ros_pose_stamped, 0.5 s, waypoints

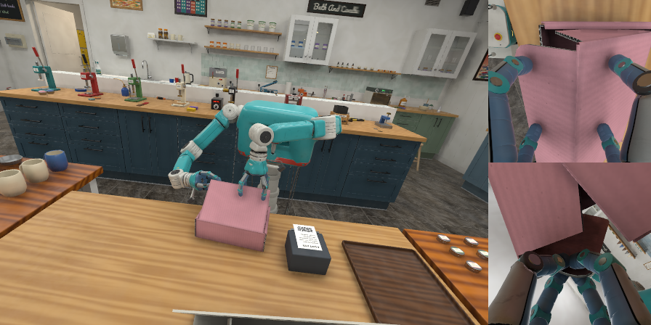R 538 -162 945, 20 95 25, -98 19 5, 3, tips 0 -8 121, 7 0 121, 0 9 121, -7 0 121. L 562 -9 960, 8 1 -100, 65 75 6, 100, tips 0 58 124, 56 0 124, 0 -56 124, -56 0 124. Base. Camera 1260 99 1387, -89 -20 -41, -26 96 9
right_pose: {position: {x: 0.5377, y: -0.1618, z: 0.9449}, orientation: {x: -0.375, y: 0.485, z: 0.514, w: 0.600}}
right_gripper: {position: 0.0031}
right_thumb: {thumb_x: 0.0000, thumb_y: -0.0078, thumb_z: 0.1211}
right_index: {index_x: 0.0072, index_y: 0.0000, index_z: 0.1209}
right_middle: {middle_x: 0.0000, middle_y: 0.0087, middle_z: 0.1208}
right_ring: {ring_x: -0.0067, ring_y: 0.0000, ring_z: 0.1207}
left_pose: {position: {x: 0.5618, y: -0.0091, z: 0.9595}, orientation: {x: 0.350, y: 0.936, z: 0.017, w: 0.035}}
left_gripper: {position: 0.1005}
left_thumb: {thumb_x: 0.0000, thumb_y: 0.0579, thumb_z: 0.1235}
left_index: {index_x: 0.0557, index_y: 0.0000, index_z: 0.1236}
left_middle: {middle_x: 0.0000, middle_y: -0.0560, middle_z: 0.1235}
left_ring: {ring_x: -0.0559, ring_y: 0.0000, ring_z: 0.1237}
base: {forward: 0.0000, left: 0.0000, turn_left: 0.000}

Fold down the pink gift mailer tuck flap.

right_pose: {position: {x: 0.5378, y: -0.1623, z: 0.9451}, orientation: {x: -0.376, y: 0.485, z: 0.512, w: 0.602}}
right_gripper: {position: 0.0000}
right_thumb: {thumb_x: 0.0010, thumb_y: 0.0028, thumb_z: 0.1141}
right_index: {index_x: -0.0168, index_y: 0.0000, index_z: 0.1019}
right_middle: {middle_x: 0.0035, middle_y: -0.0133, middle_z: 0.1043}
right_ring: {ring_x: 0.0118, ring_y: 0.0000, ring_z: 0.1077}
left_pose: {position: {x: 0.5622, y: -0.0089, z: 0.9578}, orientation: {x: 0.350, y: 0.936, z: 0.018, w: 0.035}}
left_gripper: {position: 0.1041}
left_thumb: {thumb_x: 0.0000, thumb_y: 0.0585, thumb_z: 0.1235}
left_index: {index_x: 0.0587, index_y: 0.0000, index_z: 0.1230}
left_middle: {middle_x: 0.0000, middle_y: -0.0591, middle_z: 0.1225}
left_ring: {ring_x: -0.0576, ring_y: 0.0000, ring_z: 0.1236}
base: {forward: -0.0001, left: 0.0000, turn_left: 0.000}
